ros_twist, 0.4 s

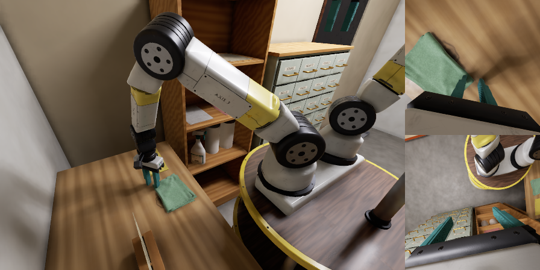R 295 -298 1350, 0 0 -100, 0 100 0, 110. L 438 479 767, 0 0 -100, 78 62 0, 32. Camera -147 581 1363, 73 -44 -53, -51 -86 1

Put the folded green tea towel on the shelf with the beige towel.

right_twist: {linear: {x: 0.000, y: 0.000, z: 0.000}, angular: {x: 0.00, y: 0.00, z: 0.00}}
right_gripper: {position: 0.110}
left_twist: {linear: {x: -0.002, y: 0.000, z: -0.007}, angular: {x: 0.00, y: 0.00, z: 0.02}}
left_gripper: {position: 0.026}
